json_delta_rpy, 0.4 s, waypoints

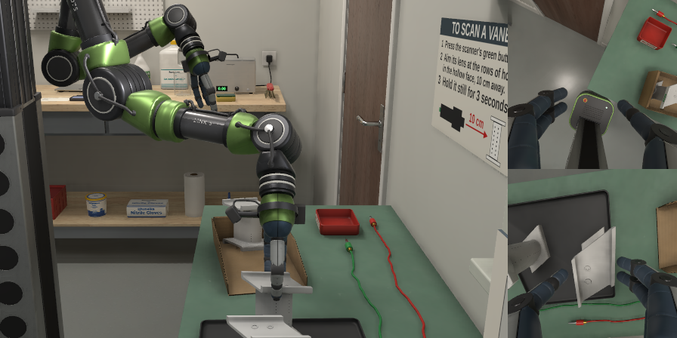R 462 -547 941, 0 0 -100, 12 99 0, 69, tips 0 -44 145, 12 43 147, -12 43 147. L 375 148 1120, 23 6 -97, 26 -97 0, 72, tips 0 45 146, 12 -44 147, -12 -44 147. Base. Camera 326 -1427 1397, 11 95 -28, 99 -11 0

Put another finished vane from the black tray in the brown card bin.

{"right": {"position": {"x": 0.3, "y": -0.2, "z": -1.6}, "rotation": {"roll": 0.0, "pitch": -0.2, "yaw": 0.0}, "grip": 0.40, "thumb": {"thumb_x": 0.0, "thumb_y": 13.0, "thumb_z": 1.0}, "index": {"index_x": 0.0, "index_y": -12.0, "index_z": 0.0}, "middle": {"middle_x": 0.0, "middle_y": -12.0, "middle_z": 0.0}}, "left": {"position": {"x": -0.2, "y": 0.4, "z": 0.0}, "thumb": {"thumb_x": 0.0, "thumb_y": 0.4, "thumb_z": 0.2}, "index": {"index_x": 0.0, "index_y": -0.8, "index_z": -0.2}, "middle": {"middle_x": 0.0, "middle_y": -0.3, "middle_z": 0.0}}, "base": {"forward": 0.0, "left": -0.1, "turn_left": 0.0}}
